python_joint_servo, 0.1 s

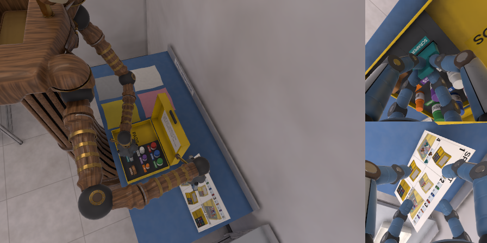R joints 89 91 -104 105 95 -70 19, 544 -575 1240, 6 16 -98, 99 -10 5, 79, tips 0 -49 179, 50 0 179, 0 49 179, -50 0 179. L joints -18 30 -85 87 29 -92 23, 222 -274 929, 1 3 -100, -19 98 3, 24, tips 0 22 178, 14 0 178, 1 -22 179, -12 0 179. Torso joints 653. Base. Camera 289 -859 2392, 21 46 -86, 97 -24 11
right.servo_j([1.555, 1.581, -1.824, 1.832, 1.658, -1.218, 0.334])
right.gripper.move(0.079)
right.move_thumb(0.000, -0.049, 0.179)
right.move_index(0.050, 0.000, 0.179)
right.move_middle(0.000, 0.049, 0.179)
right.move_ring(-0.050, 0.000, 0.179)
left.servo_j([-0.319, 0.525, -1.475, 1.524, 0.513, -1.606, 0.399])
left.gripper.move(0.024)
left.move_thumb(0.000, 0.022, 0.178)
left.move_index(0.014, 0.000, 0.178)
left.move_middle(0.001, -0.022, 0.179)
left.move_ring(-0.012, 0.000, 0.179)
torso.move(0.653)
base.move(0.000, 0.000, 0.000)

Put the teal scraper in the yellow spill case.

right.servo_j([1.555, 1.581, -1.824, 1.831, 1.658, -1.218, 0.333])
right.move_index(0.049, 0.000, 0.179)
right.move_middle(0.000, 0.050, 0.179)
right.move_ring(-0.051, 0.000, 0.179)
left.servo_j([-0.324, 0.520, -1.471, 1.502, 0.509, -1.587, 0.399])
left.gripper.move(0.009)
left.move_thumb(0.002, 0.009, 0.171)
left.move_index(-0.002, -0.001, 0.169)
left.move_middle(-0.002, -0.003, 0.169)
left.move_ring(0.014, 0.001, 0.161)
